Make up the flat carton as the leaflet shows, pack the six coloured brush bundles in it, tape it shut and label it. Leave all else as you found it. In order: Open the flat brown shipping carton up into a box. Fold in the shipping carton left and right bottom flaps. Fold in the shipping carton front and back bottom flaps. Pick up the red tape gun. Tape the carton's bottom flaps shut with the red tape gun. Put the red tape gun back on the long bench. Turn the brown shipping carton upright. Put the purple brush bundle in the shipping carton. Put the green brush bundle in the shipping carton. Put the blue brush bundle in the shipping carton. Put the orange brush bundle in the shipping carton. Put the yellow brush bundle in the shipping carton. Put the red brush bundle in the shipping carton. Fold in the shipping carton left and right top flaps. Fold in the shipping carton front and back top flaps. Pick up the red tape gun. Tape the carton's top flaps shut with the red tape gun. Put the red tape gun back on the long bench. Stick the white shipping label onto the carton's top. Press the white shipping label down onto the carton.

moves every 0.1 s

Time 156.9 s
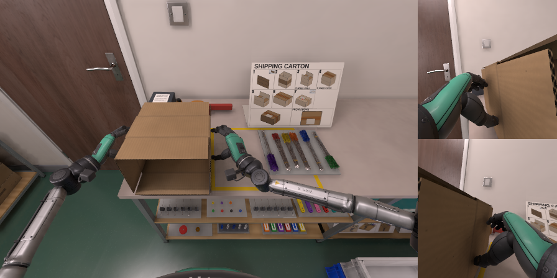C547 R507617356438559551504437578082t516498624i521596626m504596625r488596622l473595607e602575270 L434617355565557550505562422078t512499625i518407625m504405625r487403622l472403606e411596231 E500545

R508492494494502499500i504496500 L515491502494505500500
R506490496493501500500t500499501 L513490501493504500500
R504488497492500500500 L510489501491503500500
R502488497491499500500 L509488501491503500500
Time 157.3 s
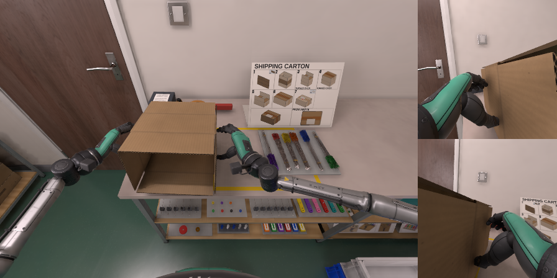C547 R511614354440564548508446584082t515498624i521594625m504596625r488596622l473595607e607571269 L438614356567562541502554416079t512500625i519406625m504405625r487403622l472403606e403591233 E500545

R501488498491498499500i504499501 L509488501491502500500
R502488498491498499500i503499501 L509489501490501500500
R502488499490498500500i503499501 L510489500490501501500i502499500
R502489498490498500500 L510490500490502501500e477472513
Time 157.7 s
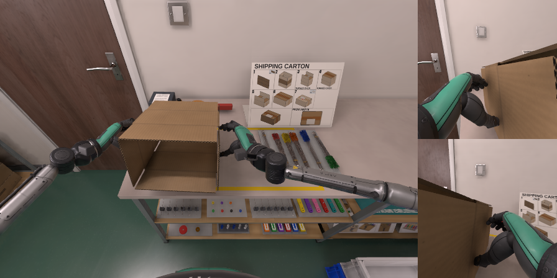C547 R514610354440570539508458590083t515498625i521595626m504596625r488596622l473595607e610564271 L441609356567567532501542409080t513500624i519406625m504405625r487403622l472403606e393581237 E500545

R502488498491498500500i503499500 L510490499490502500500
R502489498491498500500 L509490499490501500500
R502490499490498500500 L509491499490501500500
R502491500490497500500 L509492499491501500500
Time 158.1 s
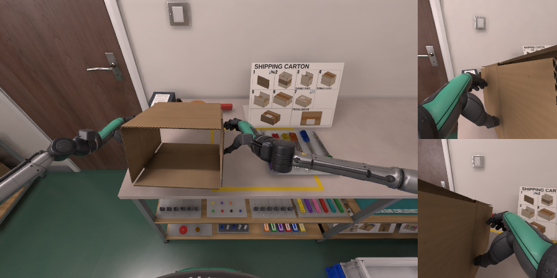C547 R516606353440574529509470595083t514498625i521596625m504596625r488596622l473595607e613556272 L443606356567571522500529404080t512500624i518405625m504405625r487403622l472403606e386572242 E500545

R503491500491497500500 L509492499491500500500
R502491500491497500500e502478508 L508492498490500500500e494487511
R502492500490498500500 L508493498490500500500
R502492500490498500500t501499500 L508493499490500500500
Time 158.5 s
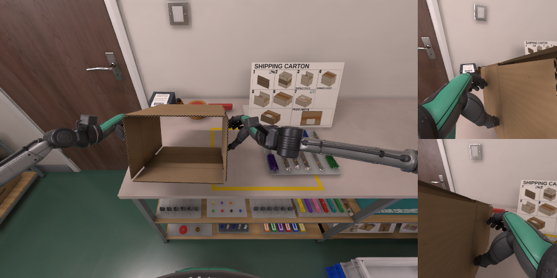C547 R518603353439577517508484598083t514498625i521596625m504596625r488596622l473595607e614548275 L445603355567573513501516401080t513500624i518405625m504405625r487403622l472403606e384567246 E500545

R503493500491497500500t501499499 L509494499490500500500
R503493501491497500500t502499499 L509494499491500500500
R503494501491497500500 L509495498491499500500
R502495501491497500500t501500500 L508495498491499500500
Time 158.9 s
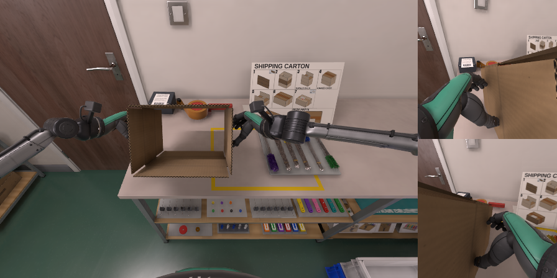C547 R521601354439579506506497600084t515497624i521597625m504596625r488596622l473595607e614541277 L448601354566575504503503400081t513501624i518405625m504405625r487403622l472403606e384566249 E500545

R500496500 L506497499494500500500
Ri503497501
hold
R497499498500498501500t500500501
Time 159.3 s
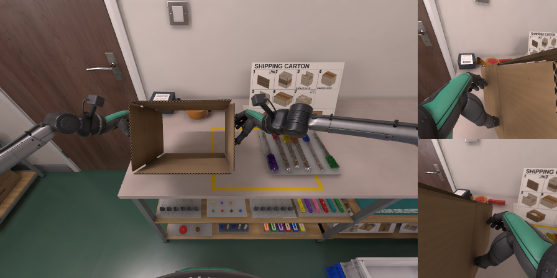C547 R522600354439579502506502600084t515497624i521597625m504596625r488596622l473595607e614539277 L448601354566575500503497400081t513501624i518405625m504405625r487403622l472403606e384565251 E500545

hold
R497499499i502497501
R497498500500498500500i502496501 L503499499499500499500
R497498500497498500500e496490506 L503498499496500499500
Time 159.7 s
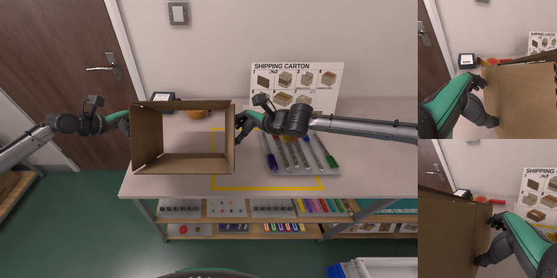C547 R521600354438579501505503600084t515497625i521597626m504596625r488596622l473595607e614538277 L449601354566575500504497400081t513501624i518405625m504405625r487403622l472403606e384565251 E500545

R497496501493497500500 L503497499493499499500
R497496503491496500500 L503496499491499499500
R496497503491496500500 L503497498490499499500
R497498503491497500500 L503498498491499499500
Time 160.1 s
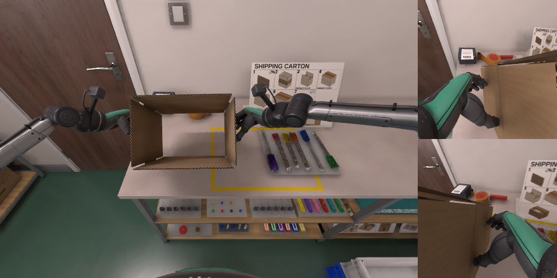C547 R522600355439578490503514599084t515497625i521596626m504596625r488596622l473595607e611533281 L449600353567574493506485401081t513501624i518405625m504405625r487403622l472403606e385565253 E500545

R497497502491497500500 L503499498491498499500
R497498502491496500500t501501499 L503499497491498499500
R497498503491496500500i503496500e490496510 L503499498491498499500
R497500504491496500500 L503500498491498499500
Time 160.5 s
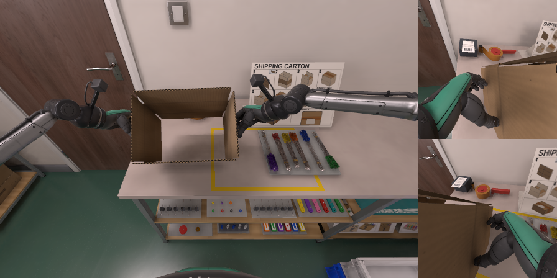C547 R522600356440577478500527596083t515498624i521596626m504596625r488596622l473595607e608531284 L449600352568572486509473404081t512501624i519405625m504405625r487403622l472403606e386565256 E500545

R496500504492496500500t501500500i504497500 L503500498491498499500
R496501503491496500500 L503501497490498499500
R497500502491496500500 L503501497490498499500
R497501503491496500500 L504502497491498499500
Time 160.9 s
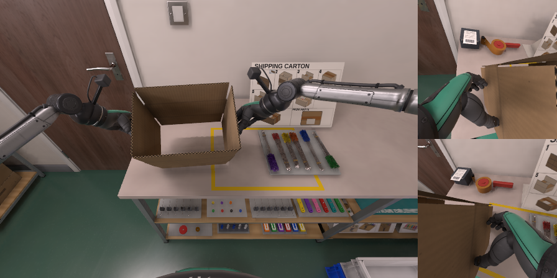C547 R521600357441573466497540592083t515498624i521596625m504596625r488596622l473595607e604532288 L449600351569569479512460409081t512501624i519405625m504405625r487403622l472403606e387565259 E500545

R497501503492496500500 L504502497491498498500
R496501503492495499500 L503502497491498498500
R496502503491495499500 L503503496491498498500
R495503504491495500500 L503504496491497498500
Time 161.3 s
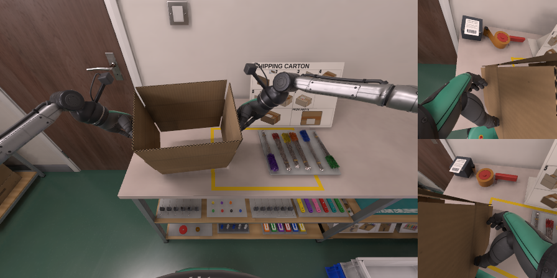C547 R521601358444570455494551586083t515498624i521596625m504596625r488596622l473595607e599534292 L449601349571565473515449415081t512501624i519404625m504405625r487403622l472403606e389565261 E500545

R496503504491496500500 L503505496491497498500
R496504503491496499500 L504505497491497498500
R496504503491495499500i502497501 L504505496491497498500
R496505504491495499500i502497501 L504505496491497497500
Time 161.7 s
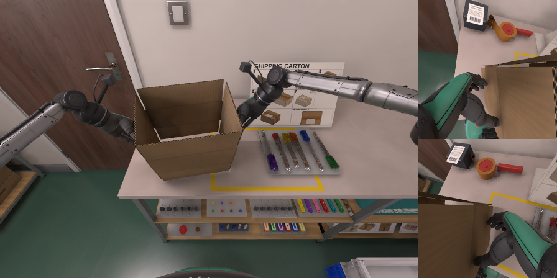C547 R521603360448564443491562578083t515498624i522596625m504596625r488596622l473595607e591537296 L449604347573560468518438424081t512501624i519404625m504405625r487403622l472403606e390566263 E500545

R495506504492495499500 L503505496492497497500
R495506504492496499500 L503506496492498497500
R495505502492496500500t501499501 L503506496492498498500
R496503500 L503504497494498498500
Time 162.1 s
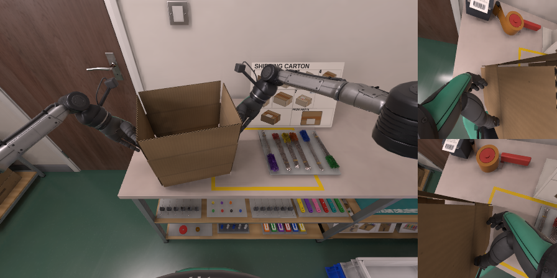C547 R521605362452558434489571570083t515498624i521596625m504596625r488596622l473595607e580541301 L450606346576554465519429432081t513501624i519404625m504405625r487403622l472403606e391567264 E500545

R497500499498498501500
L503499500500500499500
hold
hold
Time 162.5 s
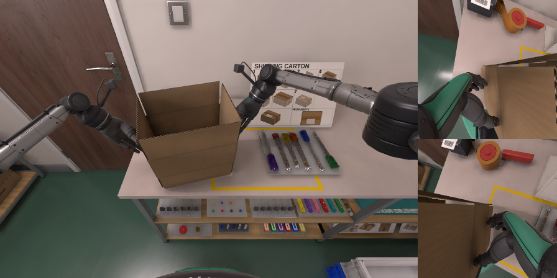C547 R521606362453557433489572568084t515497625i521596625m504596625r488596622l473595607e578541301 L449607345577553464519427434081t512501624i519404625m504405625r487403622l472403606e391567264 E500545

R497501499498499501500 L503498500498500500500
R497502499495499501500t501501499 L503497501496500500500
R497503499494499502500t501501499 L503497501495501500500
R497503499494499502500 L503498502495501500500
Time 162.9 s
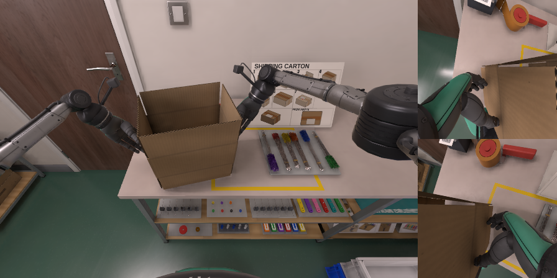C547 R521607362452553430489576565083t515497624i521596625m504596625r488596622l473595607e574543302 L450606345577552462520424438081t512501624i519404625m504405625r487403622l472403606e392567266 E500545

R497503499496499502500 L503499501496500500500
R497503498 L503500500497500499500
R497503498499499501500 L503501500
R497503498i502496501 L503502500
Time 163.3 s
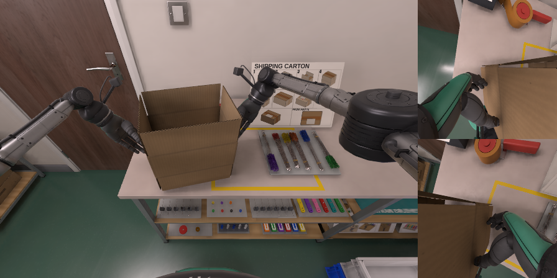C547 R521608362452550428488578561083t515498624i521596625m504596625r488596622l473595607e570545302 L450606346577550459520422441081t512501624i519404625m504405625r487403622l472403606e394567268 E500545

R497503499 L503504500
R497503499 L503506500
hold
hold
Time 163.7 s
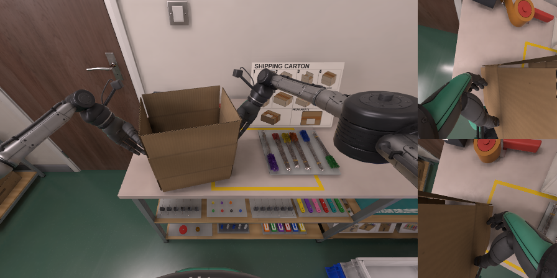C547 R521610362452550428488578561083t515498624i521597626m504596625r488596622l473595607e569546303 L450608346577550459520422441081t512501624i519404625m504405625r487403622l472403606e394568268 E500545

R497499498
Rt501500501
Ri503495501
R497500499t502500501 L503500501
R497501499 L503501501501500500500
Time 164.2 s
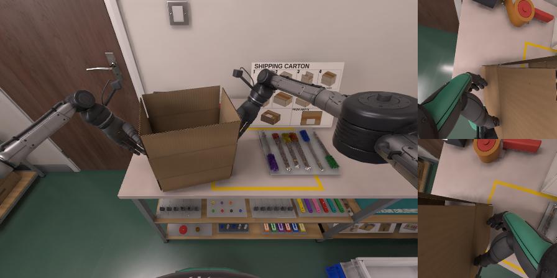C547 R521610362452550428489578561083t515497625i521596626m504596625r488596622l473595607e568546303 L450609346576550459520422441081t512501624i519404625m504405625r487403622l472403606e394568268 E500545

R497500498504500502500i503496500 L502500500504499501500
R497498498508501502500t502500500e530490495 L502498500508499502500
R499494499512502502500 L502495500512498504500
R499492500514503502500t502501500i503499500 L501494501513498505500
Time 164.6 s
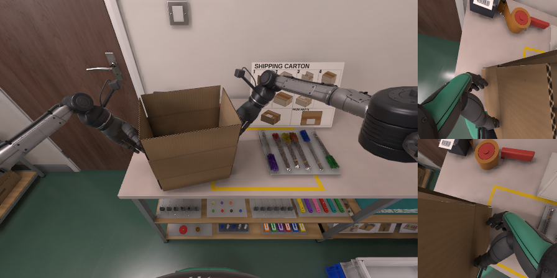C547 R520610363450558435489570571083t514496625i522593626m504596625r488596622l473595607e577543301 L449608346575558467525430433083t511503624i520405625m504405625r487403622l472403606e392567265 E500545

R500492501515504502500i502500500 L500493502514498505500
R500492502515504502500i501501500 L500492503514497505500
R500492502515504502500t504501500i500501500 L500492503514497505500t504500500i501499500m500499500
R500492501515504502500i499502500 L500492502514497505500t505501500
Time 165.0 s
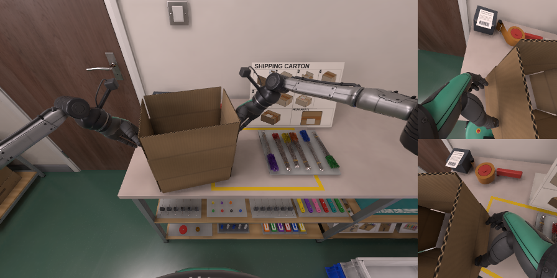C547 R521607364445568452492553584081t513498624i523594626m504596625r488596622l473595607e590539297 L449606348571568481531447421082t511502624i521404625m504404625r487403622l472403606e388565259 E500545

R500493500515503503500i499502500 L500493500515497504500t506501500i500499500e488490485
R499493499515502504500t505500500i498502500 L501492500515498503500t507501501
R499493499515501505500e518495488 L501493500515499502500t508501501
R499494499515501505500 L501493501515499502500t509500501
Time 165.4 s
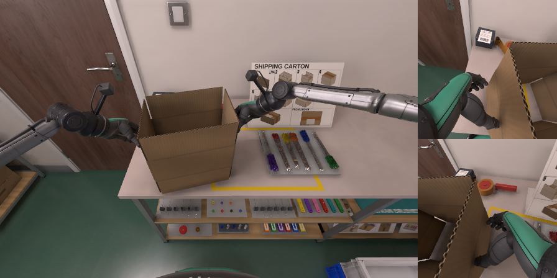C547 R521605365440574468491534594083t514498624i521596625m504596625r488596622l473595607e599538292 L448604349567574498534466412085t511504624i521404625m504404625r487403622l472403606e383562253 E500545

R499494499515501505500t505500500 L501493500516498502500
R500495498514501505500t506500500 L501494499516498502500t509499500
R500494498514502505500 L502493499515498502500t509498500
R499493498515502505500 L503493499515498502500t509498500
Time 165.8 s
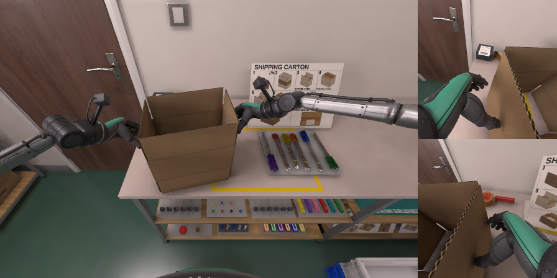C547 R521603366435574484491513599084t515497624i521596626m504596625r488596622l473595607e605538287 L447601349565575515536487408085t514504624i521404625m504404625r487403622l472403606e380558247 E500545

R499493498515501505500 L503494499516498501500t509498501
R499494497515500505500 L503494498516499501500t509498501
R498495497515500506500t506501501 L503494498515499502500t509497501
R498495497514500506500 L503494498515499502500
